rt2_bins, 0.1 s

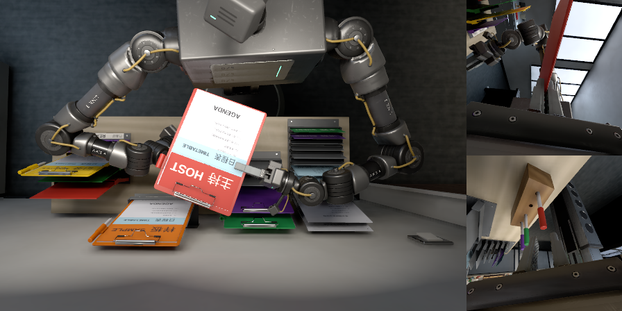R 251 -222 957, -39 48 -79, -77 -64 -1, 22. L 393 -49 1262, -37 -93 -1, -13 4 99, 3. Base. Camera 391 -56 2106, -4 -1 -100, 6 100 -1

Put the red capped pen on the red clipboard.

0 128 128 128 128 128 128 204 128 128 128 128 128 128 254 128 128 128
